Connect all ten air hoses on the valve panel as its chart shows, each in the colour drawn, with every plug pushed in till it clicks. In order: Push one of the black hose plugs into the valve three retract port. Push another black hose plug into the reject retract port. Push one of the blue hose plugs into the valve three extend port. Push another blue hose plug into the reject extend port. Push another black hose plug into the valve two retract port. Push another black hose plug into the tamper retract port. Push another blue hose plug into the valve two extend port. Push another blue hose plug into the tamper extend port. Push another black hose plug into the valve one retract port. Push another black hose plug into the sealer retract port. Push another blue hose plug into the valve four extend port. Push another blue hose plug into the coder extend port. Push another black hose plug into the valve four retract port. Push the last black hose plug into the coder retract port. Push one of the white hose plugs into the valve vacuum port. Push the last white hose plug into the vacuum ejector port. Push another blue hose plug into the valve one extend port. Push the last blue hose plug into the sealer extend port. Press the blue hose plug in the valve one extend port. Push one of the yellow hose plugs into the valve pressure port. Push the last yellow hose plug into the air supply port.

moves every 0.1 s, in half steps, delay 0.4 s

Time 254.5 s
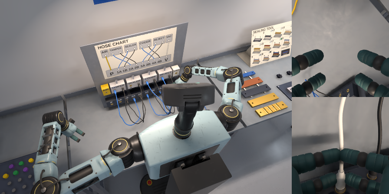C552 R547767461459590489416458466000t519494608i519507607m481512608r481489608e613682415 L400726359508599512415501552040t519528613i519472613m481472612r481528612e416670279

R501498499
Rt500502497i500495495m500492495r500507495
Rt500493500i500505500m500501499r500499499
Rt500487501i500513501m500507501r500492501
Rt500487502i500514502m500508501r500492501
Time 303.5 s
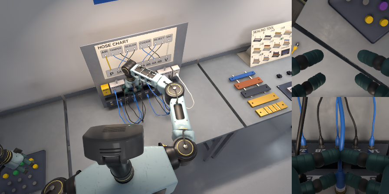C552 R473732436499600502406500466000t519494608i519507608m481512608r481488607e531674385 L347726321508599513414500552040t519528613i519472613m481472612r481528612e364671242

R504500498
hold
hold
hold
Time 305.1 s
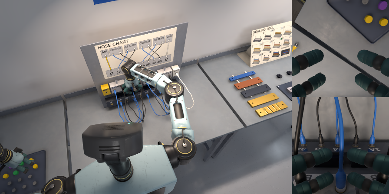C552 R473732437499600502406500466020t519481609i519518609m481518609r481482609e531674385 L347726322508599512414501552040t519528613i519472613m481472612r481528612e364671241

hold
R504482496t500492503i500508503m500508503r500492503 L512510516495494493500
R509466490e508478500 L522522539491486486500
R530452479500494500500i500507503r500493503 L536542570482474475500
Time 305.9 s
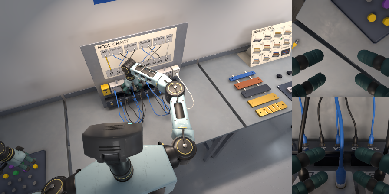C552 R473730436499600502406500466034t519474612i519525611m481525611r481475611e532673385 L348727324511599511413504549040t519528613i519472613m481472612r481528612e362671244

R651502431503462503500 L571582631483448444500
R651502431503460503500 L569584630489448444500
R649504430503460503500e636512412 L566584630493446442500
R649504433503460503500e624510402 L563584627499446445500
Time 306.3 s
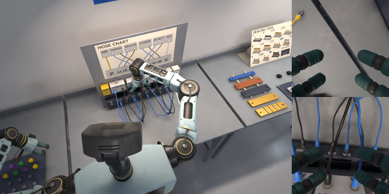C552 R485724431498600504410500457039t519472612i519528613m481528612r481472612e548670383 L356738341531595502409529529040t519528613i519472613m481472612r481528612e354678265

R651506431501460501500 L561580620502448448500
R651504431500460503500 L550566599505456456500
R649504430500460503500 L539550573505466467500
R648504431502460504500 L522530544506478481500
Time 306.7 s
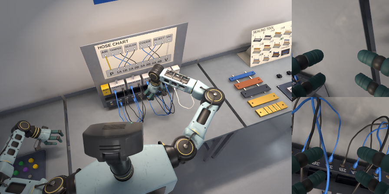C552 R511724420495600507423500437039t519472612i519528613m481528612r481472612e573672372 L369752365561579508421561497040t519528613i519472613m481472612r481528612e354689286

R648506431502460504500
R644504433502462504500
R634504438500464503500
R611504449501470501500
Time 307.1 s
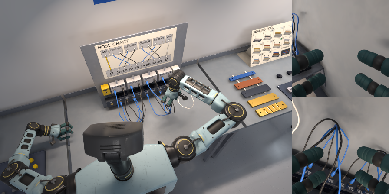C552 R532725411492599507436500423039t519472612i519528613m481528612r481472612e591675353 L376762380574563522439577483040t519528613i519472613m481472612r481528612e360700300

R584504460500478500500e509520433
R551502476500486500500e505512462
R526500486
hold
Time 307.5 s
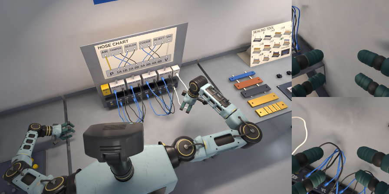C552 R557726400487599506456500410039t519472612i519528613m481528612r481472612e600679332 L378764383575560527443580481040t519528613i519472613m481472612r481528612e362702301

hold
hold
hold
hold
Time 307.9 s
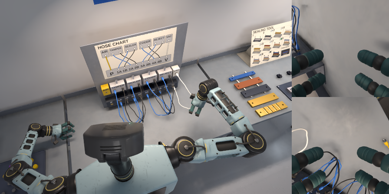C552 R565726396486599505463500407039t519472612i519528613m481528612r481472612e601681323 L378764383575560527443580481040t519528613i519472613m481472612r481528612e362703301

hold
R497498497
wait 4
B501497500
B503489500
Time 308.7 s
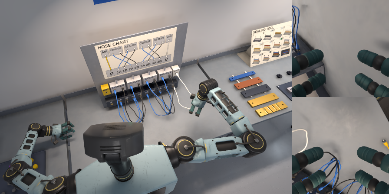C552 R565726396486599505463500407039t519472612i519528613m481528612r481472612e601681323 L377764383575560528443580481040t519528613i519472613m481472612r481528612e361703301

B505477500
B508464501
B510454501
B513446501
B514441500
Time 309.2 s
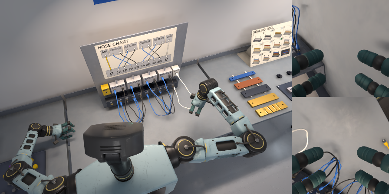C552 R565726396486599505463500407039t519472612i519528613m481528612r481472612e603681324 L378764383575560528443580481040t519528613i519472613m481472612r481528612e363703302

B514438500
B513439501
B513443501
B512450501
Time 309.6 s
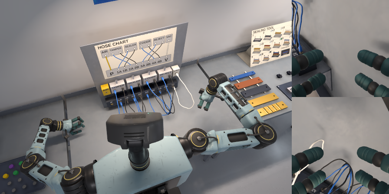C552 R579726405486599505463500407039t519472612i519528613m481528612r481472612e618681333 L391764391575560528443580481040t519528613i519472613m481472612r481528612e378703311

B510459500
B507469500
B504481500
hold
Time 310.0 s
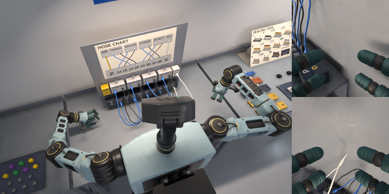C552 R603726420486599505464500407039t519472612i519528613m481528612r481472612e640681347 L416764406575560528443580481040t519528613i519472613m481472612r481528612e400702324

hold
hold
hold
hold
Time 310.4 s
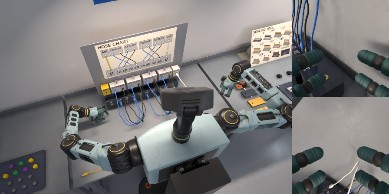C552 R615727428486599505464499407039t519472612i519528613m481528612r481472612e652681354 L428764414575561528443580481040t519528613i519472613m481472612r481528612e411703331

hold
hold
hold
hold
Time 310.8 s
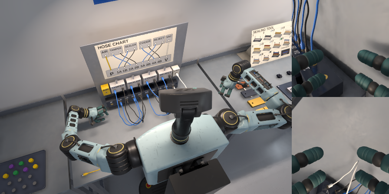C552 R614726427486599505464500407039t519472612i519528613m481528612r481472612e652681354 L427764413575560528443580481040t519528613i519472613m481472612r481528612e412703331

hold
hold
hold
L499498510501500499500
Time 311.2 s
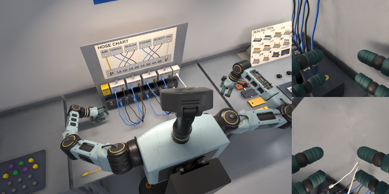C552 R615726428486599505464500407039t519472612i519528613m481528612r481472612e652681354 L427764414575560528443580481040t519528613i519472613m481472612r481528612e412702331

L498498523501500496500
L499498531503500494500
L499500531503500494500
L500500521
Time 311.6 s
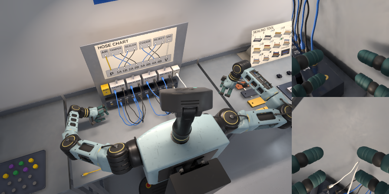C552 R615726428486599505464500407039t519472612i519528613m481528612r481472612e652681354 L427764413575560528443580481040t519528613i519472613m481472612r481528612e412703331

L501500511
hold
hold
hold
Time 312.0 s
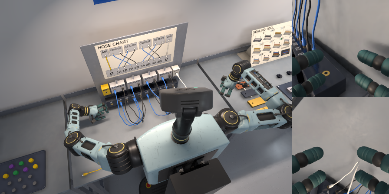C552 R615726428486599505464500407039t519472612i519528613m481528612r481472612e652681354 L427763418576558528445581482040t519528613i519472613m481472612r481528612e415704337

hold
L517500505t500498497i500502497m500503497r500497497
L536500511
L556500518t500497498i500503498
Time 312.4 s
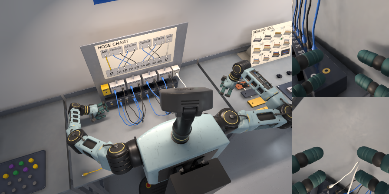C552 R615726428486599505464500407039t519472612i519528613m481528612r481472612e652681354 L427764419577557529446582482040t519528613i519472613m481472612r481528612e416704339

L566500522t500497499i500503499m500503499r500497499
L568502523t500497499i500504499m500504499r500496499
L568502523t500498499i500502499m500502500r500498500
L563502522499500499500t500496498i500505497m500506497r500494497e511502515
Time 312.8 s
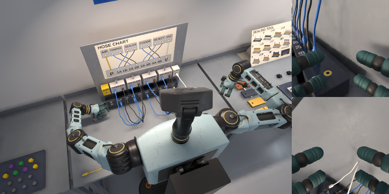C552 R615726428486599505464500407039t519472612i519528613m481528612r481472612e652681354 L430764421577558529445582482036t519526610i519474610m481474610r481526610e416705339

L562502521t500500499i500500499m500499500r500501500
L558502520t500501500m500499500r500501500
L553502518i500498501
L550502516
